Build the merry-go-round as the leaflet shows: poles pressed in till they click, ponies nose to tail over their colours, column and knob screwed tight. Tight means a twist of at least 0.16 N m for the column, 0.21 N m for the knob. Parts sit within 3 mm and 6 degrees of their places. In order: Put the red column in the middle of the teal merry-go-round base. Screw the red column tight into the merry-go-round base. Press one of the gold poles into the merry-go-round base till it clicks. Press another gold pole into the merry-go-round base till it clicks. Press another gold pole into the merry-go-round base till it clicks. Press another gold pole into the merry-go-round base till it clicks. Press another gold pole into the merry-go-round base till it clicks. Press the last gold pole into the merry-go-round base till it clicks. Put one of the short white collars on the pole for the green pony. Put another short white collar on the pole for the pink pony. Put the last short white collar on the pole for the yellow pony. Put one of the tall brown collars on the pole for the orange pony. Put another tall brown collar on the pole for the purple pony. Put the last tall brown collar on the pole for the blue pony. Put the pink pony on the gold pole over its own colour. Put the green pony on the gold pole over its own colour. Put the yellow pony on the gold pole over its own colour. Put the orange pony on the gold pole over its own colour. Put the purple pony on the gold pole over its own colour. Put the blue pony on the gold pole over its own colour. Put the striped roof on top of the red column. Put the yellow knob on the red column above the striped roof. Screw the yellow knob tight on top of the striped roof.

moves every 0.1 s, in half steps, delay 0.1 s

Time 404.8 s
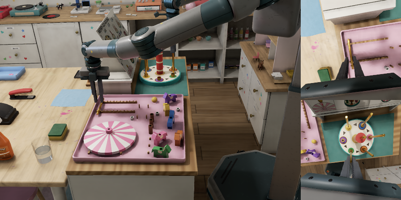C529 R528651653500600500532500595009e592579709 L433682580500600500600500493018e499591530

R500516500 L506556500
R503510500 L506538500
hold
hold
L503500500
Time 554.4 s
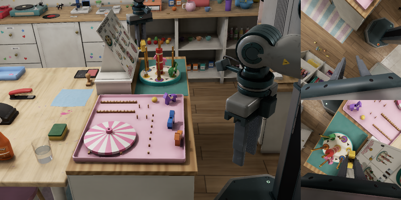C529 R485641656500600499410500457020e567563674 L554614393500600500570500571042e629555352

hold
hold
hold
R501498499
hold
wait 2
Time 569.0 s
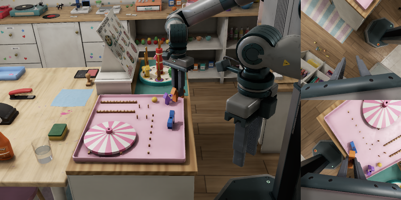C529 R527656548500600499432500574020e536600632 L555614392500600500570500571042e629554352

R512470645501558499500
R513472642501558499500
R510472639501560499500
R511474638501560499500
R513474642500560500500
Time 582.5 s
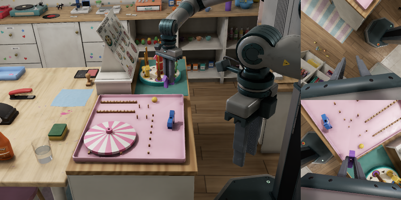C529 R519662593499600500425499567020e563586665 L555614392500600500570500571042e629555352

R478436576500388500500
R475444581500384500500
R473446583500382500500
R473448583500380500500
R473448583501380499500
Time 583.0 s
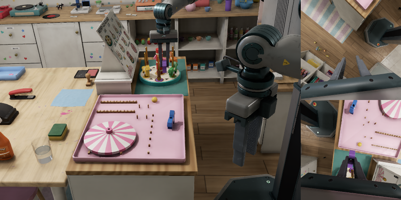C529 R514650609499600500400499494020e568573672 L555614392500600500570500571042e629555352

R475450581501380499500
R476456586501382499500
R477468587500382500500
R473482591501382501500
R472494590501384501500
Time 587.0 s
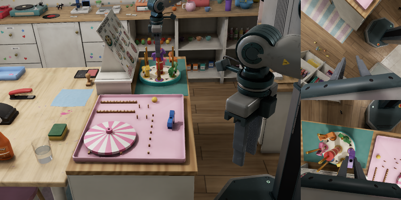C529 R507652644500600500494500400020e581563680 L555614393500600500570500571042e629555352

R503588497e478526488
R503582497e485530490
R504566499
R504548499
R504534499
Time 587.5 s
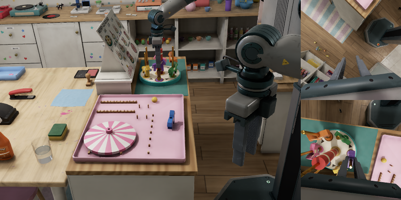C529 R507667644500600500494500400020e578568678 L554614393500600500570500571042e629555352

R504522499
hold
hold
hold
R503498500
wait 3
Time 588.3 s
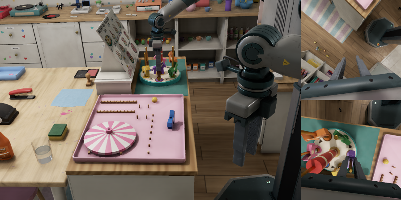C529 R507671644500600500494500400020e578570677 L554614392500600500570500571042e629555352

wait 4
R503498500500500500516
hold
hold
R500498500
R500494500
R500474500
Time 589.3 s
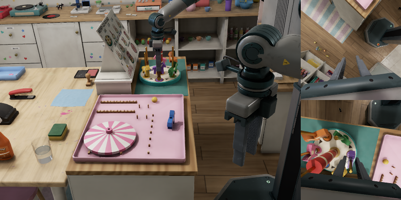C529 R507671644500600500494500400036e578569677 L555614392500600500570500571042e629555352

R500448500
R501410499
R502382493500502500503
R502374476499510499500
R504386452499522499495
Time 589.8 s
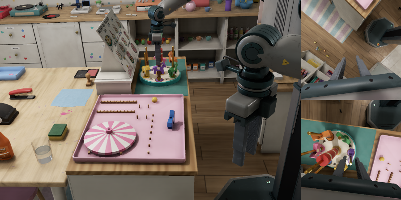C529 R507660643500600500493500400039e580565679 L554614393500600500570500571042e629555352

R508424421499538499500
R513462397500552500500
R518490379500560500500
R521504370500564500500
R523516366499566499500
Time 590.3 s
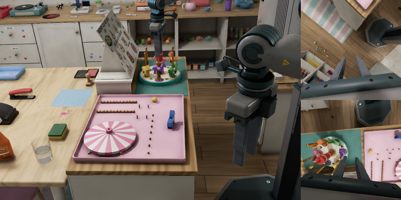C529 R508645628499600500468500405034e576565678 L555614392500600500570500571042e629555352

R524524365499566499500e428548455
R523532366499566499500
R520534366500568500500
R515534367499568501500
R514532366499568501500
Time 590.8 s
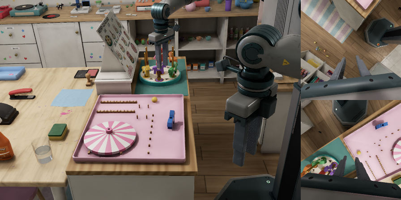C529 R512650601500600500429500430034e562575669 L554614392500600500570500571042e629555352

R516530365499566501500
R516530365500566500500
R516530365500566500500
R516532365500568500500
R518534365499568501500
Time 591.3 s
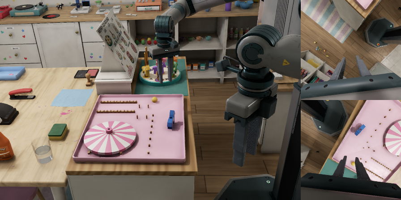C529 R515657573500600501405500470034e547590651 L555614392500600500570500571042e629554352

R518536368499566501500
R520544372499562501500
R519552386499556501500
R515556417499542501500
R510556452
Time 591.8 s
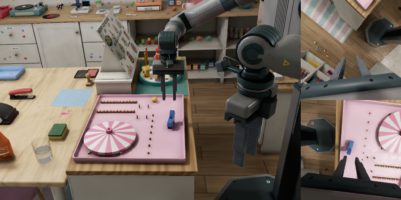C529 R518665547500600500401500514034e538606629 L555614392500600500570500571042e629554352

R505538479499512501500
hold
R501506499
R501502501
hold
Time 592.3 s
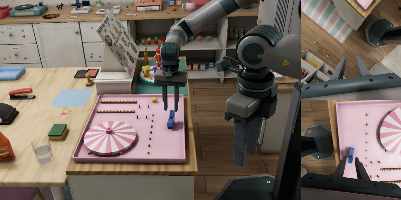C529 R519673540500600500403500526034e539611623 L555614392500600500570500571042e629554352

hold
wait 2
R501498504
hold
hold
R500498503
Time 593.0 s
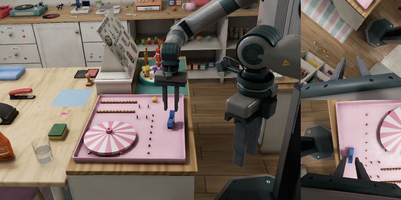C529 R519673541499600500403499525034e539611623 L555614392500600500570500571042e629554352

hold
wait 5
R503516500
R503534500500502500500
R503552500
R501558501
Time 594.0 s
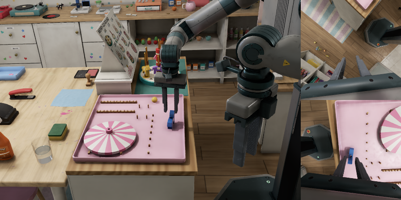C529 R519675540500600500403500526034e540612623 L555614392500600500570500571042e629554352

R500556503
R503550503
R503536503
hold
hold
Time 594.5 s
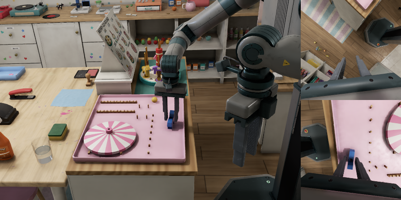C529 R519686541500600500404500526034e543616622 L555614392500600500570500571042e629554352

hold
hold
R501498501500500500466
hold
hold
hold
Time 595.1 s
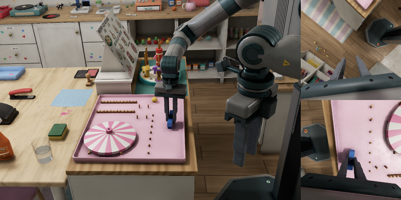C529 R519687541500600500404500526020e543616622 L555614392500600500570500571042e629554352

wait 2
R501472501
R499442501
R497404506500502500500
R498382516500508500500
R497376541499524499500
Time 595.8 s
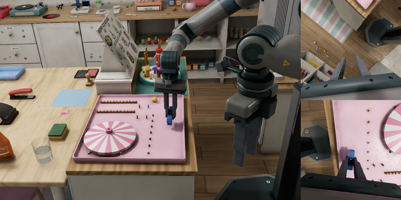C529 R518679541499600500404499526020e541614623 L555614392500600500570500571042e629554352

R494386572499544499500
R486408601500566497500
R481428622501582499500
R476440632501590499500
R475446636500592500500
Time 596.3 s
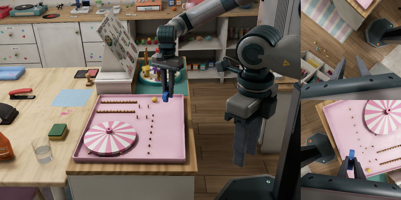C529 R516658555500600499417500556020e542604635 L555614392500600500570500571042e629554352

R475450636500594500500
R475454636501594499500
R473458641503594500500
R471458645503594500500
R473456643501594501500
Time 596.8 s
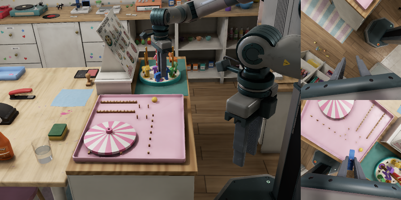C529 R510648582500600500469500595020e554595654 L555614392500600500570500571042e629554352

R474452642500594500500
R479450638500594500500
R479452638500594500500e556436557
R479452638501594501500e552436550
R480450639503594500500
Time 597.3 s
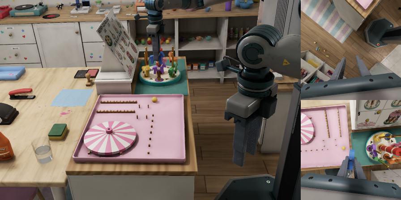C529 R505639610500600499534500594020e567583668 L555614392500600500570500571042e629554352

R479452638503594500500
R476454638500594500500
R473454638501596501500
R473454638501594501500
R476458638501592501500
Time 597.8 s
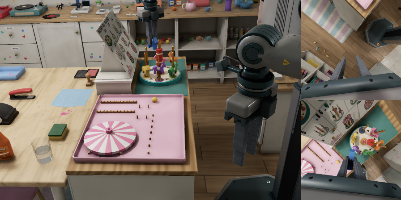C529 R500630638500600499585500552020e576572676 L555614392500600500570500571042e629554352

R479468635503590500500
R479486621503582500500
R480506601503578500500
R485542577501580501500
R490574559501582501500
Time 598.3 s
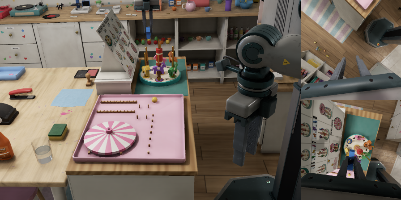C529 R495625664501600499600499493020e578568678 L555614393500600500570500571042e629554352

R496588539501576501500
R498582524501562501500
R501554513501538501500
R501528504500520500500
hold
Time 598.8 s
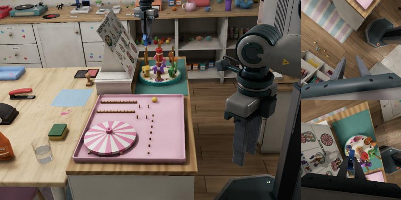C529 R493640673500600500585500447020e578572677 L554614393500600500570500571042e629554352

R501500499500502500500
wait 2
R503498500
hold
R503498497
R503496497
hold
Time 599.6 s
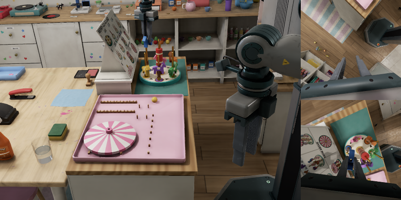C529 R493642673500600500583500445020e578573677 L554614393500600500570500571042e629555352

hold
hold
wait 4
R495512513
R488526525500502500500
R485536531
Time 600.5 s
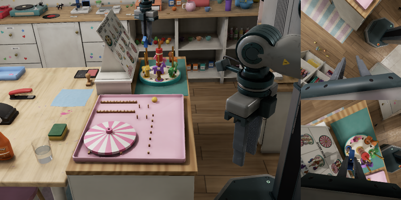C529 R493642674500600500583500445020e578573677 L555614392500600500570500571042e629555352

R486538526
R491534520
R497528511
R501518504
hold
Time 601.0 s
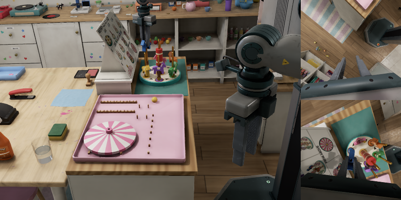C529 R490650678501600499583499444020e575577675 L554614393500600500570500571042e629554352

hold
hold
R501522501
R500546503
R500572503
R498584504
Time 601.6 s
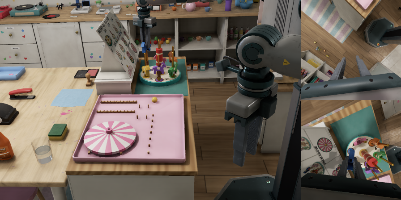C529 R490653678500600499583499444020e575578674 L555614392500600500570500571042e629554352

R498582504
R500570503
R500554503
R501542504
R501526504
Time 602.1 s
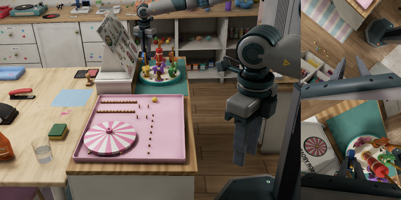C529 R490668678501600499583499444020e573585671 L555614392500600500570500571042e629555352

hold
hold
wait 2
R501500501500500500500
hold
hold
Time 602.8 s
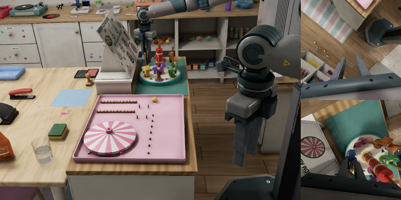C529 R490671678500600499583499444020e573586670 L555614392500600500570500571042e629555352

hold
R501500501500500500516
hold
hold
hold
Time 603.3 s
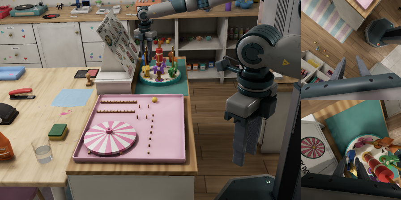C529 R490671678501600499583499444036e573586670 L554614393500600500570500571042e629555352

R501486499
R501460499
R503428500
R501392501501500501500
R500376492501498501510
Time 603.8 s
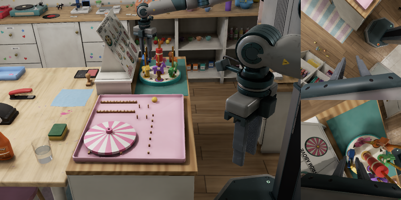C529 R490664678500600500583499444036e574584672 L554614393500600500570500571042e629554352

R497382465500494500500
R488406432500490500500
R478440400499484499500
R468468379499480499500
R467482366499478499500
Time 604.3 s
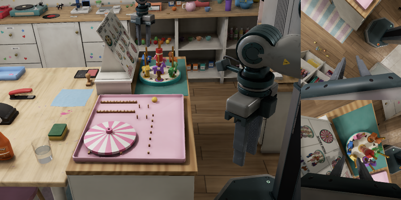C529 R487645667500600500586500449046e573577674 L555614393500600500570500571042e629555352

R468490360500476500500
R469494359500476500500
R469500356500476500500
R469506356500478500500
R469514356500478500500
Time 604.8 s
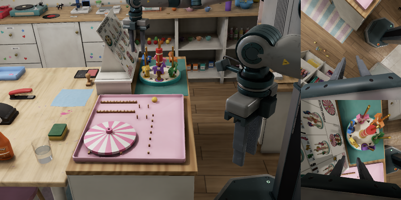C529 R480644639500600500593500464046e562584666 L555614392500600500570500571042e629554352

R470520358499478501500
R473524358499476501500
R475528356499476501500
R475528353500476500500
R473528352500476500500
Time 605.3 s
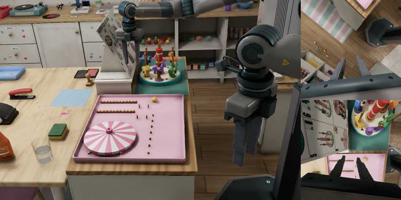C529 R474649610500600500598500480046e549592652 L555614392500600500570500571042e629554352

R473528352500476500500
R476524355500478500500
R476524358499478501500
R473522358499476501500
R468522357499476501500
